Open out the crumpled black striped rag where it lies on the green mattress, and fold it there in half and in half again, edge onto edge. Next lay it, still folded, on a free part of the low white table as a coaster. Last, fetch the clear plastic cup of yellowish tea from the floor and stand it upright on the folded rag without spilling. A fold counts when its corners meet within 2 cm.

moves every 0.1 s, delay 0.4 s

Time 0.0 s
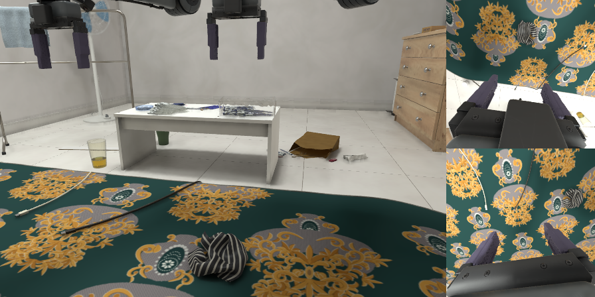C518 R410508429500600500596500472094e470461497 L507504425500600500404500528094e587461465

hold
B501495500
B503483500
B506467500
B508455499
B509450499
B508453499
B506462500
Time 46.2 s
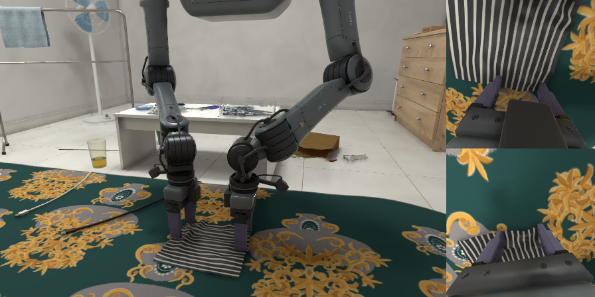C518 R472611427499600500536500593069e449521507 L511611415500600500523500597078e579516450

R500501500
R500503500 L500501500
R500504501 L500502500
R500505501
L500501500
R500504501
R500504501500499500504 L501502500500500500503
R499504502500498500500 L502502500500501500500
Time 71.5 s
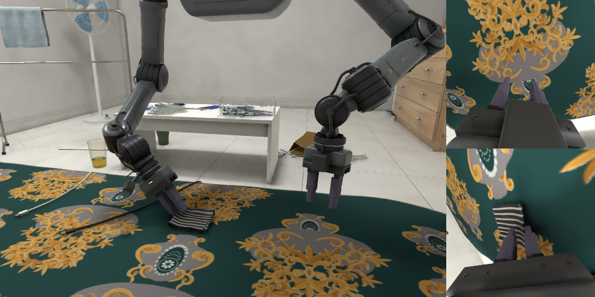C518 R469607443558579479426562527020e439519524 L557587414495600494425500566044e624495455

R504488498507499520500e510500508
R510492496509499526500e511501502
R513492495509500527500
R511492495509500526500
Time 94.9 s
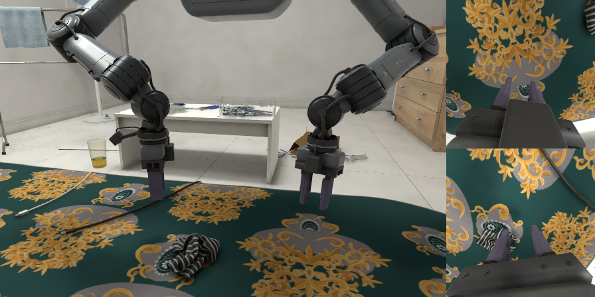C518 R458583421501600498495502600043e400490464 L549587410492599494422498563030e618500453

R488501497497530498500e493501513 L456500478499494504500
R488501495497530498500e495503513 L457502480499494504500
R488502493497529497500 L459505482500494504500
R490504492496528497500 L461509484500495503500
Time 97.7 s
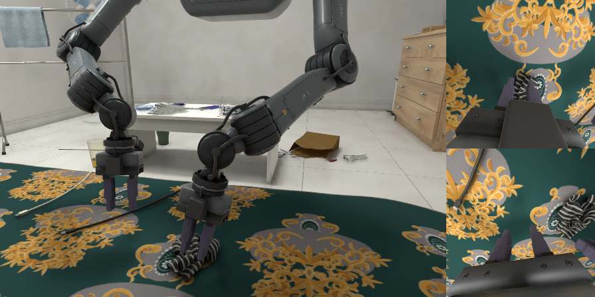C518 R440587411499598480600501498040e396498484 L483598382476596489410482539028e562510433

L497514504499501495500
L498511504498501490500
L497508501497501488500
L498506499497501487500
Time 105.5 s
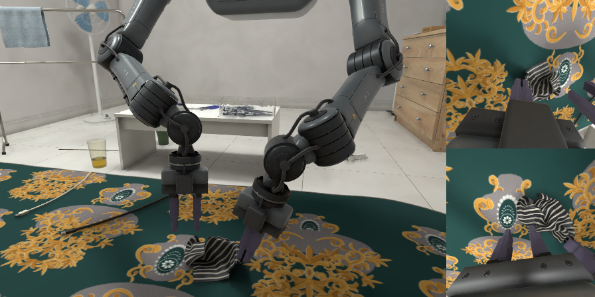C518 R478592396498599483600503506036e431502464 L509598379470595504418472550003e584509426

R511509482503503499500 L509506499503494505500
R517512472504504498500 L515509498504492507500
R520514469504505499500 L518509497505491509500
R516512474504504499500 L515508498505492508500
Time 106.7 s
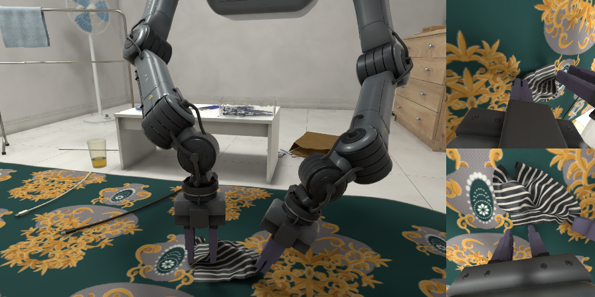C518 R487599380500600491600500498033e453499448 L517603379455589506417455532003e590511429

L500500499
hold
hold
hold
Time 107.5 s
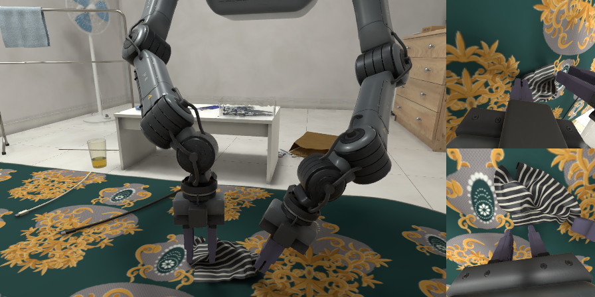C518 R487599380500600491600500498033e453499448 L517603378455589506417455532003e590511429

R504518500501504500500
R505518499501505500500
R504517499501504500500
R503514498500503500500
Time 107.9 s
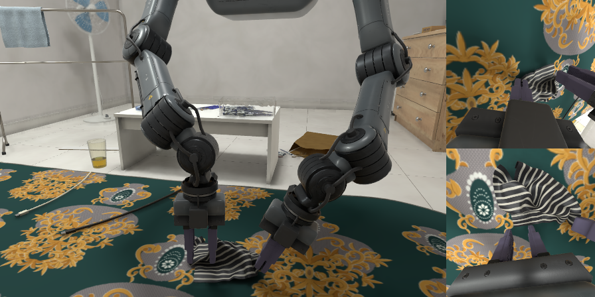C518 R488601380500600491600500497033e454499448 L517603378455589506417455532003e590511429

R501508499
hold
hold
hold
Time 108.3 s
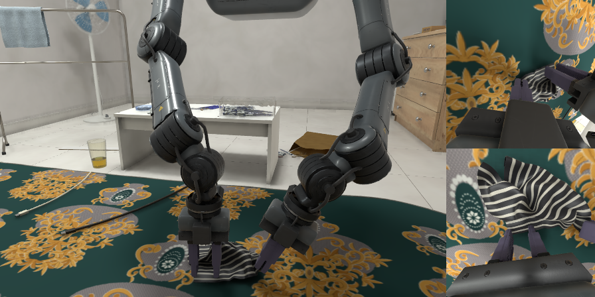C518 R489608380500600493600500491033e464497445 L517603378455589506417455532003e590511429

hold
R499500501
R498501501
hold
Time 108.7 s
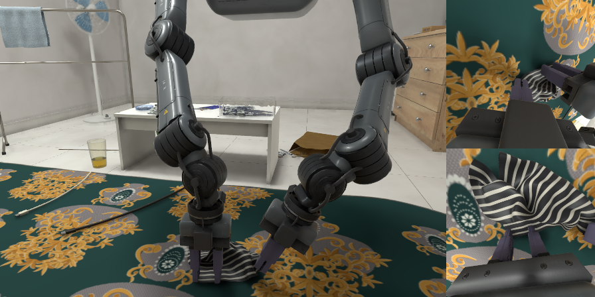C518 R490610380499600493599500489033e468496444 L517603378455589506417455532003e590511429

hold
hold
hold
hold
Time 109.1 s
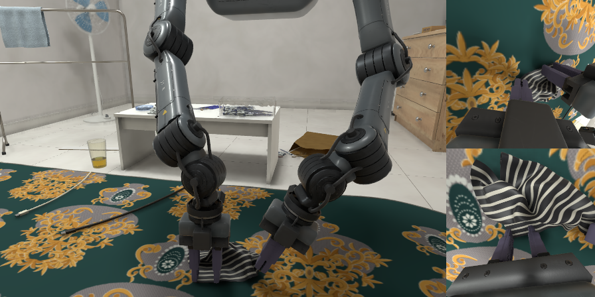C518 R489611380499600493599500489033e467497444 L517603378455589506417455532003e590511429

R500501500
R500503500
R500504500
R500504500500500500490
R499503500
R498502500500500500490
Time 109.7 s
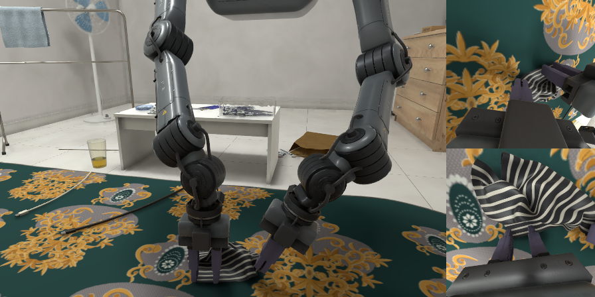C518 R489611380499600493599500489033e467497444 L517603378455589506417455532003e590511429

hold
R499502501499500500490
R498502501499500500490
R498502501500500500490
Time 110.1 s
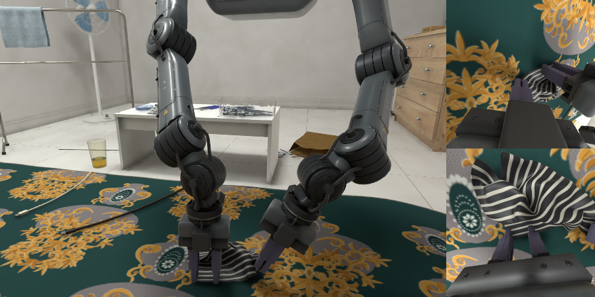C518 R489611380499600494599500489033e469496443 L517603378455589506417455532003e590510429

R498503501500500500490
hold
R499503501500500500492
R500503502500500500493
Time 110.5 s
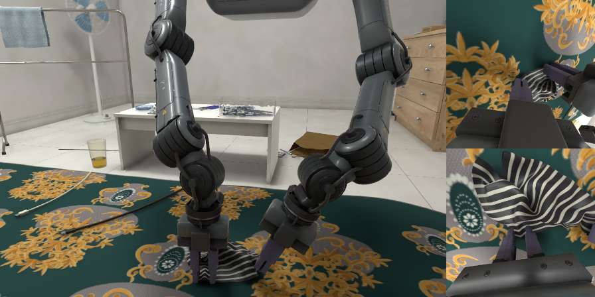C518 R489611380499600493599500489023e468496443 L517603378455589506417455532003e590511429

hold
R502503502499500500497
hold
hold
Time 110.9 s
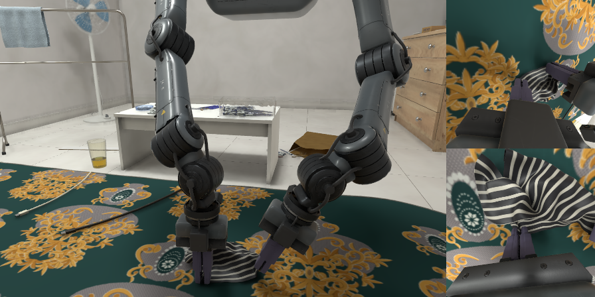C518 R488611380499600494599500489007e469496443 L516603378455589506417455532003e590511429

hold
R501493501498501499500e479505506 L501492501498499499500
R501483504496502498500e459510514 L501485502496498499500
R499474508495503498500e451511521 L500479503494497498500
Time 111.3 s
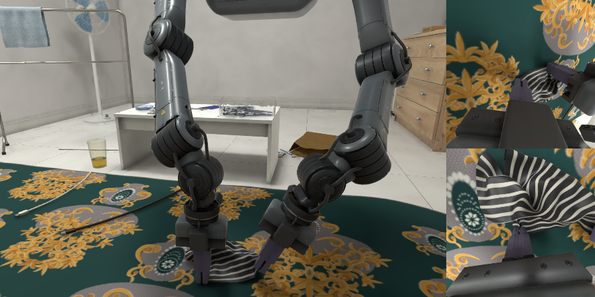C518 R488611380498600493599501489002e468496444 L516603378455589506417455532003e590511429

R497467508493504497500e452509525 L498473504493496498500
R497462508491505497500e455507527 L499469505492495498500
R499457511490505497500 L501466506491494497500
R501455514490506497500 L504464508490494497500
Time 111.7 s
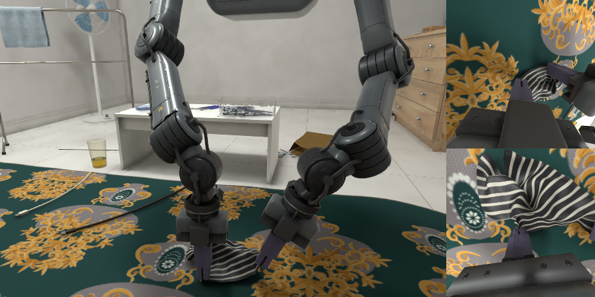C518 R488607380500599490599499488002e459499446 L517599378456590503416457532003e593512431

R502457520490506497500 L504464512490495497500
R503460523491505497500 L504467515491495497500
R503462524491505497500e475499526 L503469516492495497500
R502466521492504497500 L502473514493496498500
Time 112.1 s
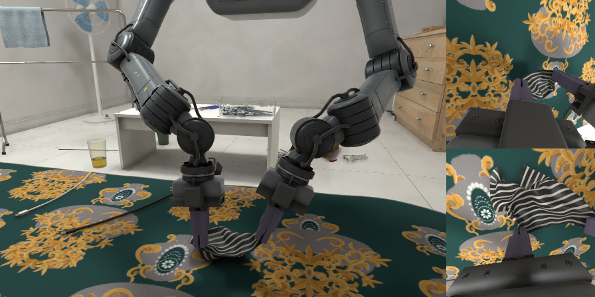C518 R487590384502597477598493481002e439502458 L517586380459591489412464531003e602514440

R501474515494503498500 L502479509495497498500
R501483509496502499500 L502487505497498499500
R501492503 L501494501
R501498500 L501499500499500500500
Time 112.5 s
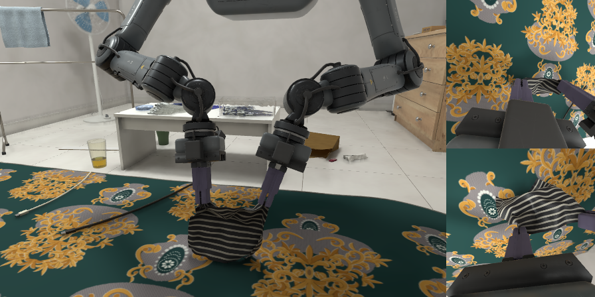C518 R488572394504593463596486475002e426503472 L519571387465590473408473528003e610514448

hold
hold
hold
hold
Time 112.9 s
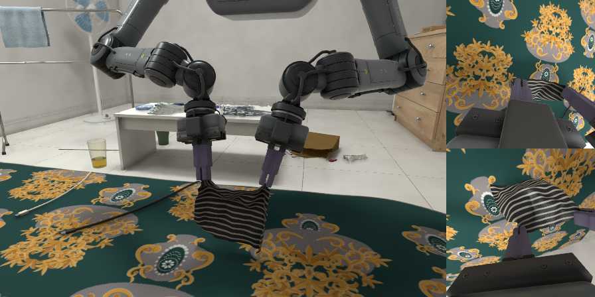C518 R489564399505590457595482473002e422502477 L519564390467589467407475526003e613514450

hold
hold
hold
hold
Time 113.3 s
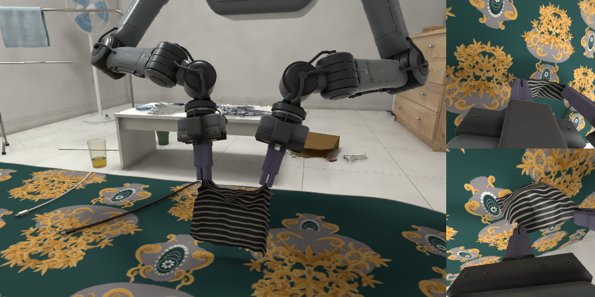C518 R489564398505590457595482473002e422503477 L519564390467588467407476527003e614513450

hold
hold
hold
hold
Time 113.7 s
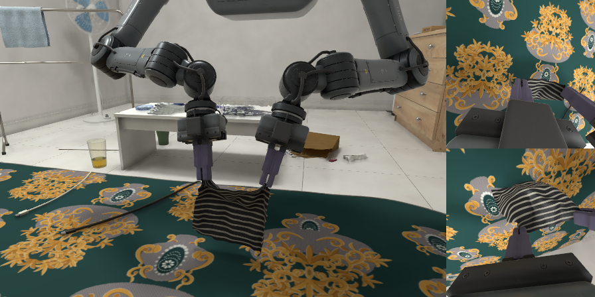C518 R489564398505590457595482473002e422503477 L519564389467588467407476527003e614513450

hold
hold
hold
hold
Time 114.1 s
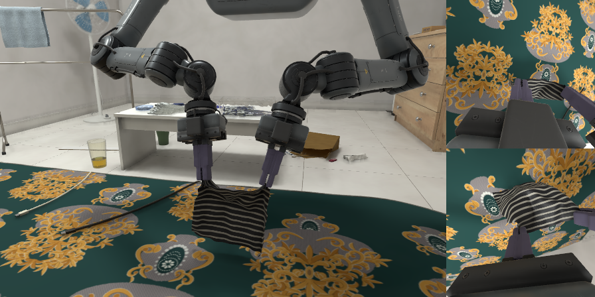C518 R489564398505590457595482473002e422503477 L519564390467588467407476527003e614513450

hold
hold
hold
hold
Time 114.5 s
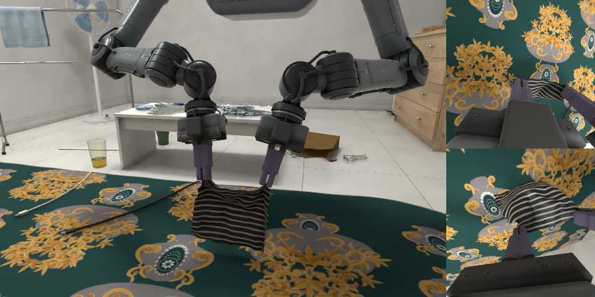C518 R489564398505590457595482473002e422503477 L519564390467588467407476527003e614513450

hold
hold
hold
hold
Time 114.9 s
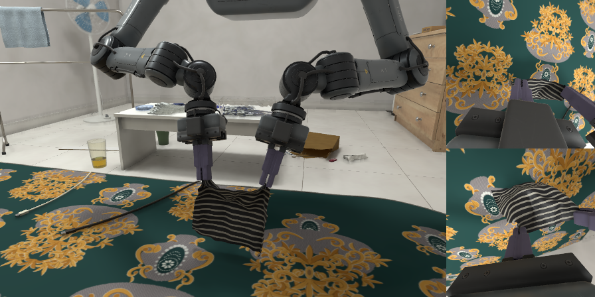C518 R489564398505590457595482473002e422503477 L519564390467588467407476527003e614513450

hold
hold
hold
R504499511 L505499511501500499500
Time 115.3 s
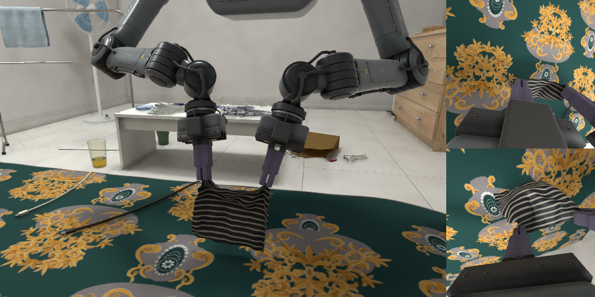C518 R489564398505590457595482473002e422503477 L519564390467588467407476527003e614513450

R510499525501500499500 L510498524e515496511
R516499539502500499500 L516499538502501499500e526492515
R520499548503500500500 L521499548e532489518
R521498551503500500500e503508520 L523499551503501499500e535485517
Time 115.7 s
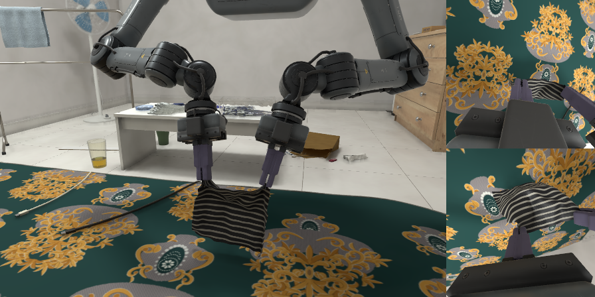C518 R489564398505590457595482473002e422503477 L519564390467588467407476527003e614513450

R521499548502500499500e499503515 L522499548e536480511
R515505537e489492499 L515505537e533478499
R507512524499501500500e482483480 L508513524e522482490
R494519499498501501500e482477469 L498519497498499501500e504495488
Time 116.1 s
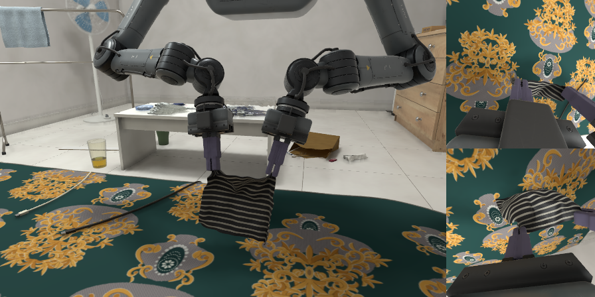C518 R495563413505591459595482473002e422505484 L525563404468590469407476527003e624510456

R484524476497500501500 L488523474496499501500
R480526465497500500500 L482525466497500501500
R481526466 L482525466
R483525468500500500500 L484525468
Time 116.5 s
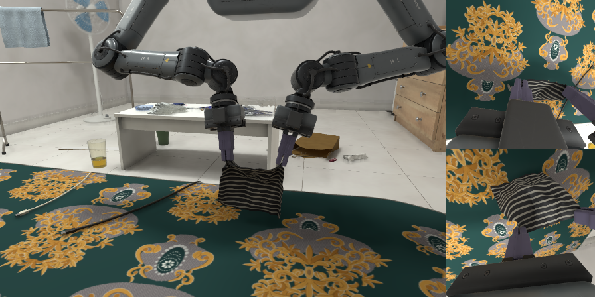C518 R502566431505592460594483472002e418502483 L533566422469590471407476527003e637502457

R484526470e506499488 L485526470500500499500
R485526469502500501500e509500486 L486526470501500497500
R484526468504500501500e513503486 L485527469503500496500
R484528469507499501500e518505485 L485528468504501494500
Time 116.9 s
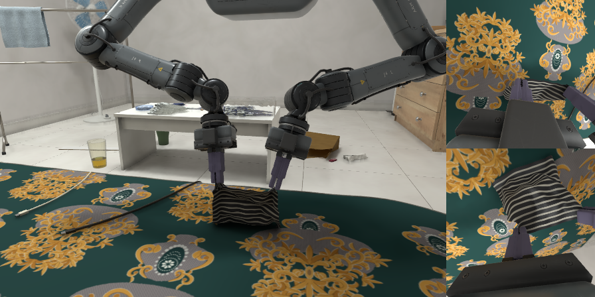C518 R494577418504590457595482472002e415495473 L527577409468589467407476527003e629507453

R485529471508499502500e523505482 L486528470505502492500
R487526475509499502500 L488526474506501491500
R490524478510499501500 L491524478507501492500
R491522479511499501500 L493522479508501492500
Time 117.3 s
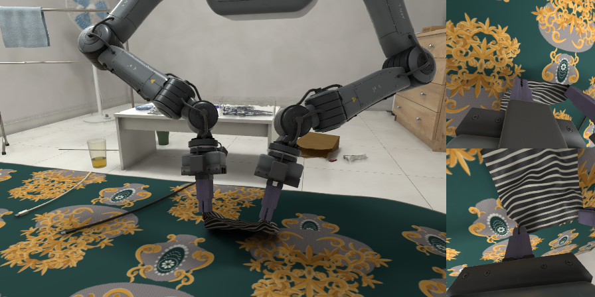C518 R488589405503591460595485472002e419496468 L520589396471591469406479527003e614513447

R492521480511500501500 L493521479508501491500
R493518481510500501500 L493518481508501492500
R494515484508500501500 L494515485507500494500
R496509492505500501500 L497508492504500497500
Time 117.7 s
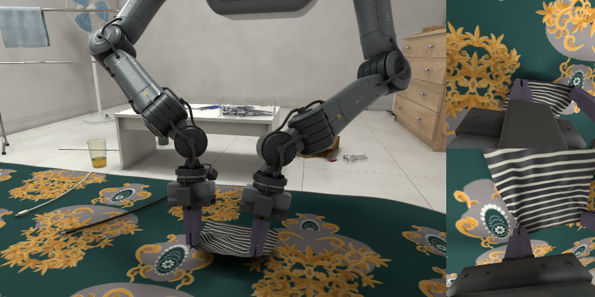C518 R481601393501596473596491472002e430498459 L515601384482596478405488527003e595514439

hold
L502501504500500499500
hold
hold
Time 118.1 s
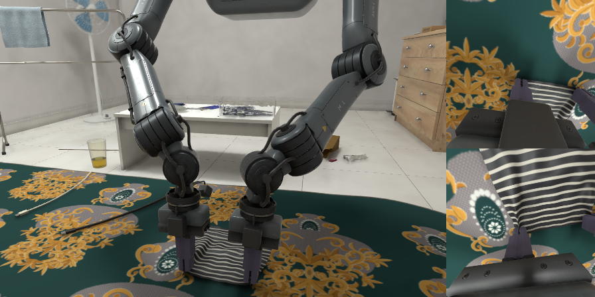C518 R479609385501599487596496472002e447497448 L511609375493599490404496528003e575510429

hold
L500500497
R500499498
R500500499
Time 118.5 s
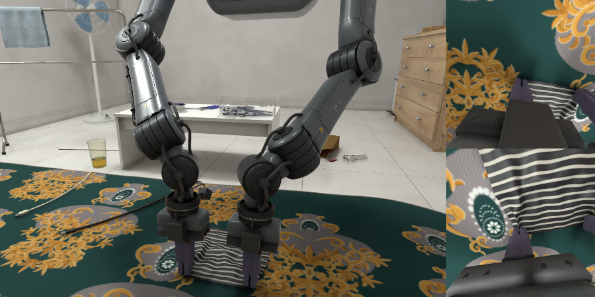C518 R479610385500599489596497472002e449497447 L512610375494599491404497528003e573509428

hold
R499500500
hold
hold
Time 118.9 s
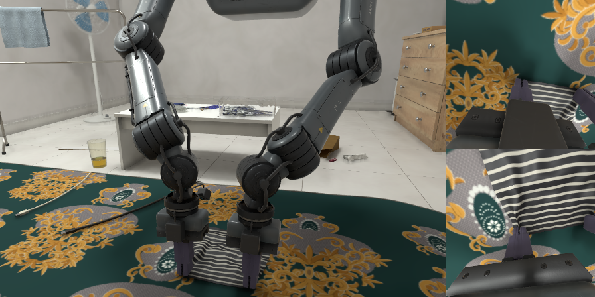C518 R478610384500599489596497472002e449497447 L511610374494599491404497528003e573509428

hold
hold
R500501500 L500501500
R500503500 L500502500
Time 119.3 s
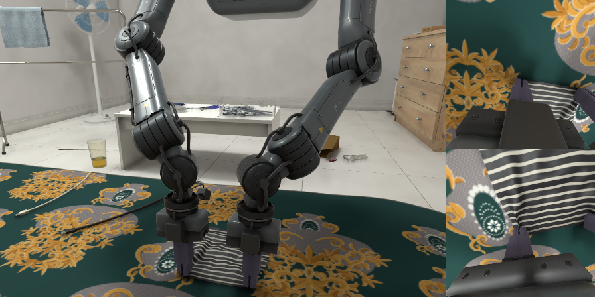C518 R478610384500599489596497472002e450496447 L511610375494599491404497528003e573509428

R501504500 L500502500
R501504500500500500512 L500502500500500500511
R500503500 L501501500
R498503501500500500521 L503501500500500500520
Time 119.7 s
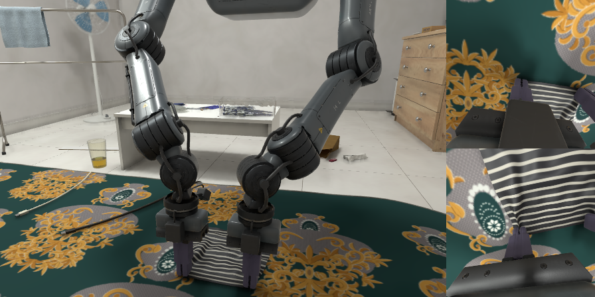C518 R478610384500599489596497472002e450496446 L511610375494599491404497528003e573509428

R497502501 L504501499
R494502502500500500525 L506501499500500500530
R492502504 L505500499
R491502505 L504500500500500500507
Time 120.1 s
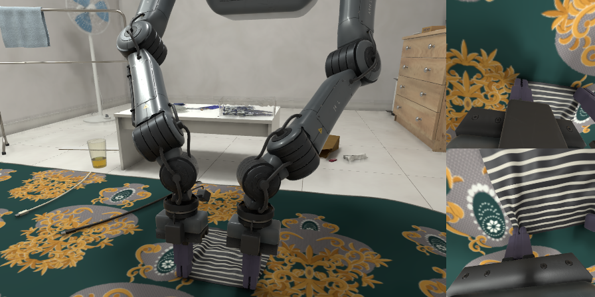C518 R478611384500599489596497472002e451496446 L511610375494599491404497528003e573509427

R491502505 L503500500
R492503504 L504500500
R494503503 L504500499
R495503502 L503502500
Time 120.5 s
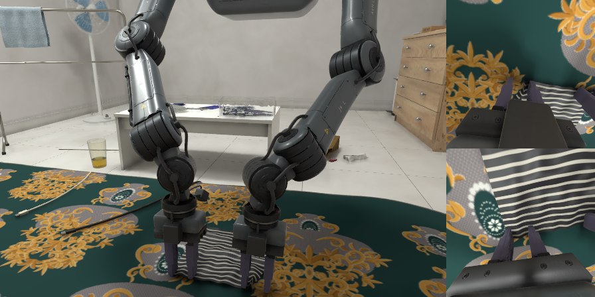C518 R477610384501599489596496472033e449497447 L514610374494599491404497528034e574509428

hold
L499501501
hold
hold
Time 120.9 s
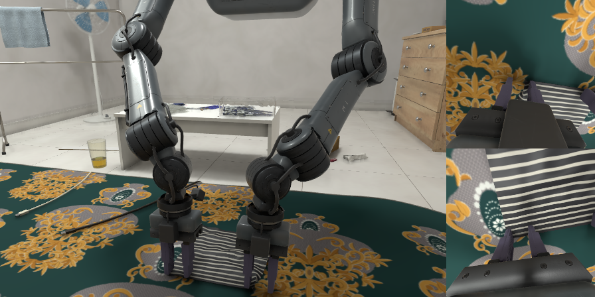C518 R475610385501599489596496472033e448497447 L516610373494599491404497528034e576509428

R495492503 L500489502
R495481505500498501527 L501478503500501500526
R497475508500492501500 L502474506500508500500
R498476511501484501500 L506476508500516499500
R499480514502476501500 L508480510501524498500
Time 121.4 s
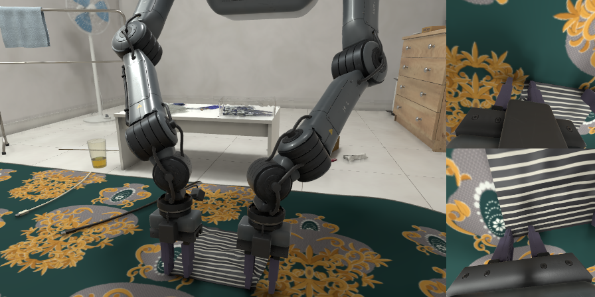C518 R475610385501599489596496472033e448497447 L516611373494599491404497528034e576509428

R500484516502471501500 L509484512501529497500
R499486517502470502500 L509486513501530497500
R498486517502470502500e484486496 L508486514501531497500
R498486516502469502500 L509486514501531497500
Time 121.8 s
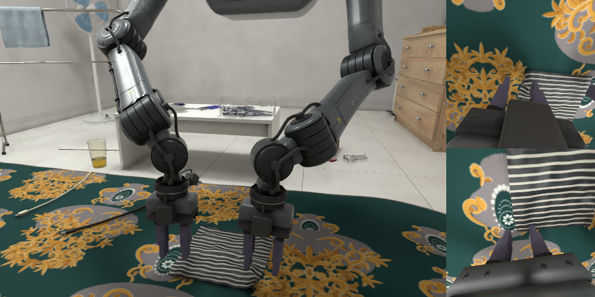C518 R473601388501599490599498484045e437494450 L517601376493599491408497539052e583511430

R498487516503470502500 L509487513501530497500
R499487516503470502500 L509487512502530497500
R499487516502470502500 L509486512502531497500e506493489
R498487516502471502500 L508486512501530498500
